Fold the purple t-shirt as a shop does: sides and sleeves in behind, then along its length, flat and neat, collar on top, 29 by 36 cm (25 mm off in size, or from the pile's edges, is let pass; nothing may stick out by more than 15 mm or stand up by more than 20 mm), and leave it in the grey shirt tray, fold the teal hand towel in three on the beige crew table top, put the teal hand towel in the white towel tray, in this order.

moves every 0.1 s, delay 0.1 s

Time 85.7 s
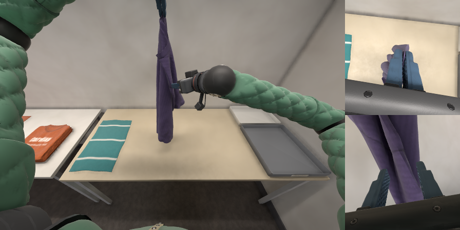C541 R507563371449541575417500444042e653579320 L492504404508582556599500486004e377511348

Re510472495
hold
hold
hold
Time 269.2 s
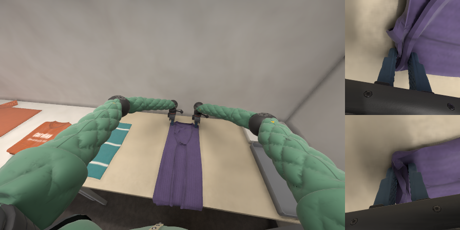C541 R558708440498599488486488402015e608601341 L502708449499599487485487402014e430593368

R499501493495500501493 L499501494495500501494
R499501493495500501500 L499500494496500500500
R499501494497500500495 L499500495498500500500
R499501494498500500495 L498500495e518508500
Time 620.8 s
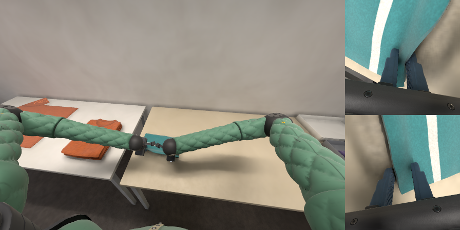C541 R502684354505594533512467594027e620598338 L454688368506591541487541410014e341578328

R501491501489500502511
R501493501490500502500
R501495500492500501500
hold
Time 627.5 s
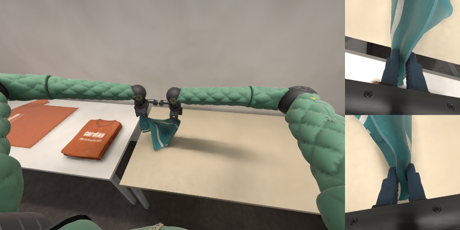C541 R506637386502599512512487598015e625567342 L457637392502599512486512402012e346547334

hold
hold
hold
hold
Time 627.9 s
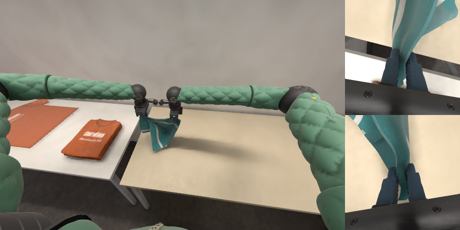C541 R506637386502599512512488598015e625567342 L457637392502599512486512402012e346547333

hold
hold
hold
hold
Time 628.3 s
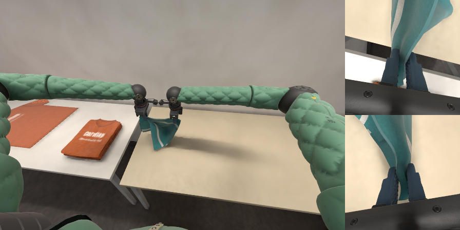C541 R506637386502599512512488598015e625567342 L457637392502599512486512402012e346547333

hold
hold
hold
hold
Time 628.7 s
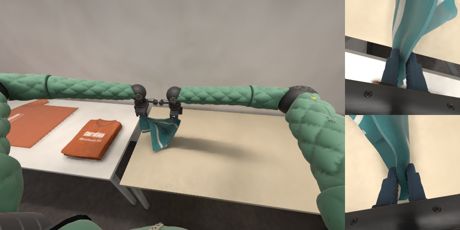C541 R506637386502599512512488598015e625567342 L457637392502599512486512402012e346547333

hold
hold
hold
hold
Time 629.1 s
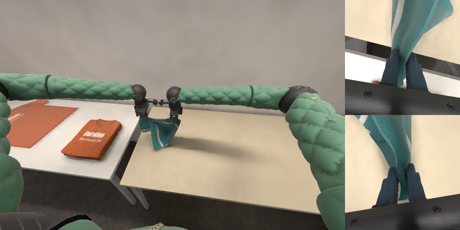C541 R506637386502599512512488598015e625567342 L457637392502599512486512402012e346547333

hold
hold
hold
hold
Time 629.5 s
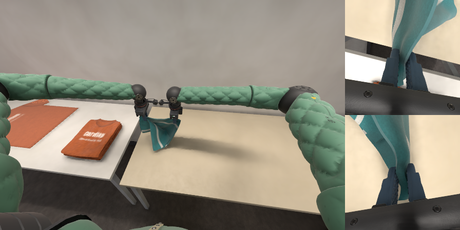C541 R506637386502599512512488598015e625567342 L457637392502599512486512402012e346547333

hold
hold
hold
hold
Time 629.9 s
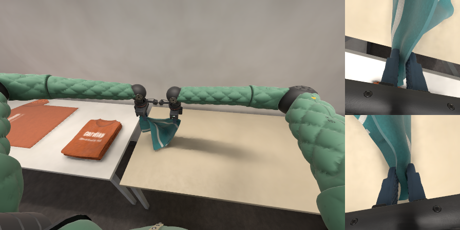C541 R506637386502599512512488598015e625567342 L457637392502599512486512402012e346547333

hold
hold
hold
hold
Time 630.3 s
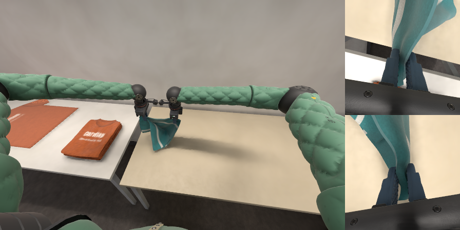C541 R506637386502599512512488598015e625567342 L457637392502599512486512402012e346547333

hold
hold
hold
R502498499500499500500 L502498497500499500500
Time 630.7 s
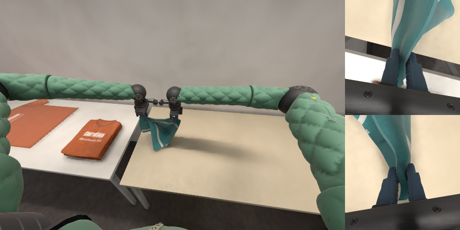C541 R506637386502599512512488598015e625567342 L457637392502599512486512402012e346547333

R503497500500498500500 L503497496500498500500
R505497500499497500500 L505496493500497500500
R507496501499495500500 L507496491500495500500
R509496502499494500500 L508496489499494500500
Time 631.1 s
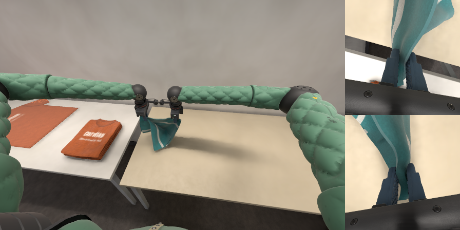C541 R507636387502599511509489599015e625567342 L458636391502599512490512401012e346547334

R510495502499493499500 L510495487499493499500
R511496502499492499500 L511495486499492499500
R510495502499492499500 L511495486499492499500
R510496503499492499500 L511496486498492500500
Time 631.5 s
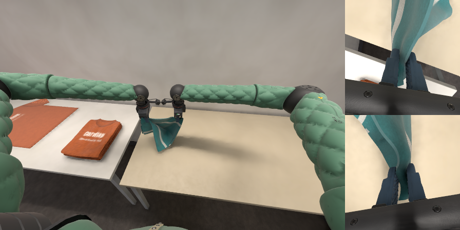C541 R511635388502599510499490599015e628565340 L462635386502599511500511401012e347547335

R510496503499492499500 L511496486498492500500
R510497502499493500500 L511497487499492499500e508499508
R509496502499493500500 L510496487499493499500
R508496502499493500500 L511496487499493500500
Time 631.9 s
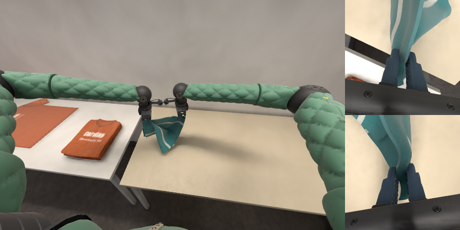C541 R515634390501600509488492599015e630565339 L466634381502600509512509401012e349547337

R508497502499492499500 L512497486499493500500
R508497503499492499500 L513497487499492500500
R508497503499492500500 L513497486499492499500
R508497502499492500500 L513498486499492499500
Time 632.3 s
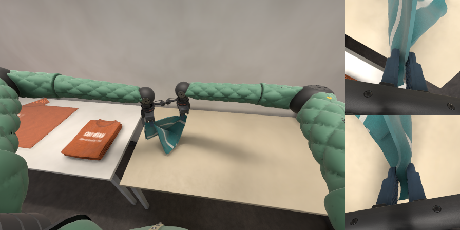C541 R517634391502600507477493597015e632564338 L470634376501600507522507403012e352547339

R508498502499492500500 L513498486499492500500
R507498502499492499500 L514498486499492500500
R508499502499491499500 L516498486499491500500e516500513
R507499502499491500500 L516499486498491500500e516500513
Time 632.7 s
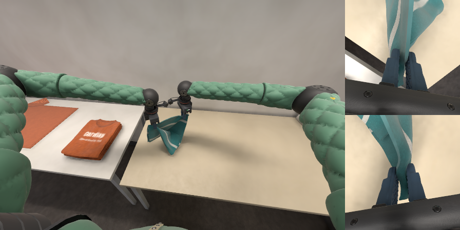C541 R520634393501600505465495594015e634564337 L476634371501600506534505406011e355547342

R508499502499491500500 L517499485498491500500e516501513
R507499501499491500500 L517499485499491500500e517503513
R506499501499491500500 L517499486499491500500e517503513
R505499501499491500500 L517499486499491499500
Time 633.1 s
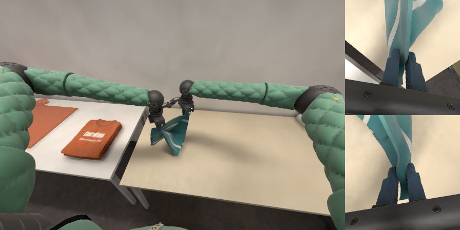C541 R523634394501600504453497588015e635564336 L482634365500600504546504411011e360547346

R505500501499492500500 L515500488499492499500
R505499501499493500500 L515499488499493500500
R505500500499493500500 L515500489499493500500
R505501500499493500500 L515500489499493500500
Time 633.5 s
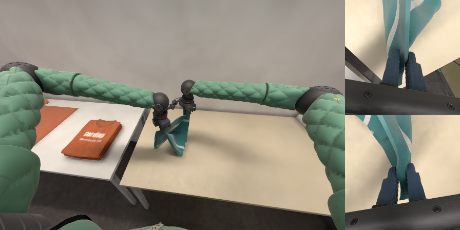C541 R525634395500600502444498583014e636564335 L488634361501600502555502417011e366547350

R504501500499493500500 L515501490499493500500
R504500500499493500500 L515501490499493500500
R504501499500493500500e497501502 L514501491499493500500e517501510
R503501499500495500500 L512501491499494500500e516500509
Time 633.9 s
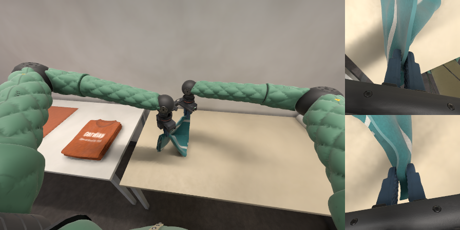C541 R526635395500600501435500576014e636564335 L494635357501600501564500423007e371549354

R503500499500496500500 L510500492500495500500e512503507
R502499499499496500500 L508500494500497500500
L505500496500498500500
R501498500500499500500
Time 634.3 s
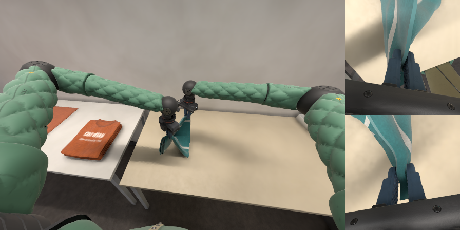C541 R527636395500600500430500572014e636563335 L497636355500600500568500427007e375548357

R501499499
hold
hold
hold
hold
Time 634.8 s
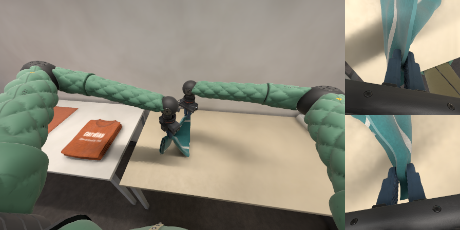C541 R527636395500600500430500572014e637563335 L498636354501600501569500427007e376548357

R500498499
hold
hold
R500498499
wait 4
R500501499 L500501499
R499504498500501500500 L499503499
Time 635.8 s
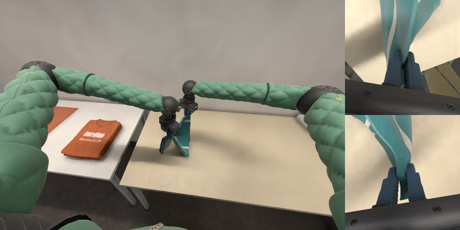C541 R526636395500600500430500572014e636563335 L498636354501600501569500427007e376548357

R498508498500502500500 L497506499
R498510498500503500500 L496508500500501500500
R497513498500504500500 L494510500500502500500
R497514497500504500500 L494511500500502500500
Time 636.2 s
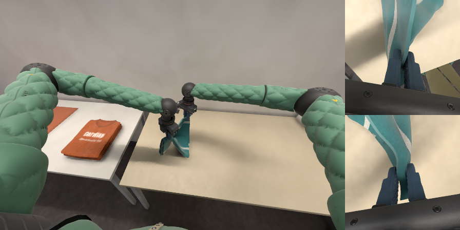C541 R526640395500600500433500574014e636565335 L496639355501600500568500427007e375550356

R497515497501505500500 L494510500500502500500
R497513496501505500500 L494508500500503501500
R498512495501506500500 L494507501500504501500
R498511495501507500500 L495506501500505500500
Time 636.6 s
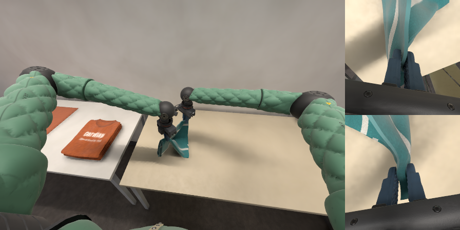C541 R524646394501600500438500578014e635569336 L493644355500600500565500424007e373553355

R498511494502508500500 L495505501500506500500
R497511492503509500500e495509502 L494504501500507500500
R497510490503510500500e497507501 L495503501500508500500
R497510489503511500500e498510500 L496502500500508500500
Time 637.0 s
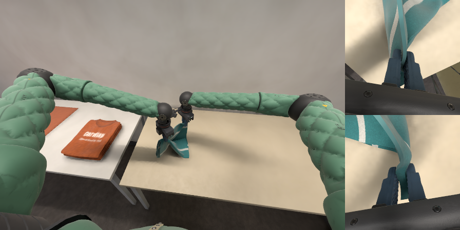C541 R523651392501600503448498585014e634572336 L491646356500600500558500419007e371554354

R497512487504511501500e499511499 L496501500501509500500
R498515485505511501500 L496501500501509500500
R498516482505512501500 L496500500500510500500
R497517479506513501500 L497500500500511501500e501498501
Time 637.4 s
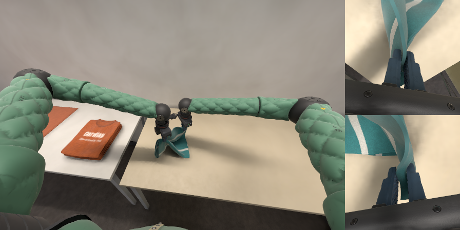C541 R522657387501600509462492592015e635575335 L489647357501600501547500412007e369554353

R497516479506513501500 L497500501500511501500
R498514480505511501500 L497500500500510500500
R499511485504508501500 L498500500500507500500
R499507489503506500500 L499499499500505500500
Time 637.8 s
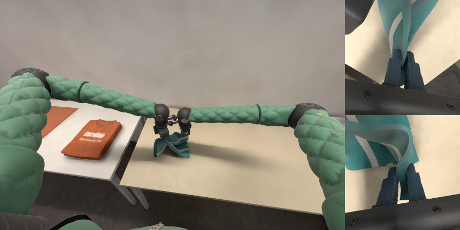C541 R520664379502599516479484596015e636581333 L487648358500600500534500406007e368553352

R500503494501503500500
hold
hold
hold
hold
